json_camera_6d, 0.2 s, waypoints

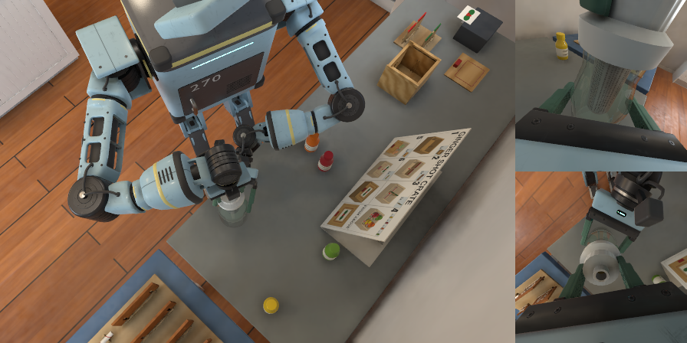R -76 59 1054, 0 36 93, 90 -40 16, 56. L -76 102 1161, -19 98 -2, -98 -19 7, 93. Base. Camera 1219, 0 -37 -93
{"right": {"position": [-0.076, 0.059, 1.054], "rotation": [-0.430, -0.842, 0.326, 0.903, -0.400, 0.157], "gripper": 0.056}, "left": {"position": [-0.076, 0.102, 1.161], "rotation": [-0.064, -0.029, -0.998, -0.979, -0.192, 0.068], "gripper": 0.093}, "base": [0.000, 0.000, 0.000]}

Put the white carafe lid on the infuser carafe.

{"right": {"position": [-0.076, 0.061, 1.055], "rotation": [-0.333, -0.879, 0.341, 0.943, -0.310, 0.122], "gripper": 0.046}, "left": {"position": [-0.077, 0.101, 1.162], "rotation": [-0.067, -0.029, -0.997, -0.979, -0.192, 0.071], "gripper": 0.084}, "base": [0.000, 0.000, 0.000]}
